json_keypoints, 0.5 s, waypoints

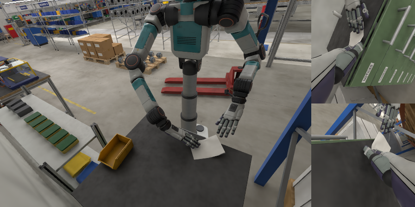R 448 133 967, 20 11 -97, -41 91 2, 28, tips 56 104 74, 26 142 90, 3 151 95, -17 141 93, -39 121 81. L 243 343 1018, 1 28 -96, -94 33 9, 26, tips 56 -104 74, 27 -140 92, 4 -150 97, -18 -142 93, -39 -121 80. Camera 873 361 1643, -61 -49 -62, -55 83 -12
{"right": {"points": [423.9, 119.1, 1083.2, 458.0, 110.9, 966.0, 438.6, 154.4, 967.0], "thumb": [55.7, 103.9, 74.5], "index": [26.4, 142.1, 89.8], "middle": [3.4, 151.0, 95.1], "ring": [-17.2, 141.4, 92.9], "little": [-39.5, 120.8, 80.6]}, "left": {"points": [241.9, 308.7, 1132.6, 221.1, 350.2, 1019.6, 264.5, 335.1, 1015.5], "thumb": [55.5, -103.7, 74.0], "index": [27.0, -139.8, 92.2], "middle": [4.0, -149.8, 97.1], "ring": [-17.5, -141.6, 92.8], "little": [-39.4, -121.0, 80.3]}}

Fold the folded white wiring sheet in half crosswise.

{"right": {"points": [422.5, 121.9, 1089.2, 456.3, 114.1, 972.4, 439.0, 153.3, 972.6], "thumb": [55.7, 104.2, 74.5], "index": [27.5, 136.9, 96.1], "middle": [5.1, 147.5, 99.7], "ring": [-17.7, 140.8, 92.7], "little": [-39.2, 120.2, 80.9]}, "left": {"points": [241.0, 321.4, 1124.5, 225.3, 362.0, 1010.3, 267.1, 343.2, 1007.1], "thumb": [55.6, -103.7, 74.1], "index": [27.1, -139.1, 92.8], "middle": [4.0, -150.7, 96.3], "ring": [-17.5, -141.2, 92.4], "little": [-39.5, -121.2, 80.4]}}
